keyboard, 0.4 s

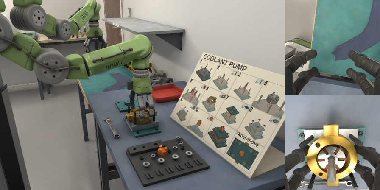R -9 423 851, 0 100 -1, 35 -1 -94, 75, tips 20 -46 146, 18 45 147, -18 45 146, -18 -46 146. L -280 312 1434, 0 100 0, 86 0 51, 55, tips 19 35 146, 18 -36 146, -18 -35 147, -18 35 146. Base. Camera 481, 0 38 93, 100 1 0

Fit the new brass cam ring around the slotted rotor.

R> f2 x15 index 0 0 -1
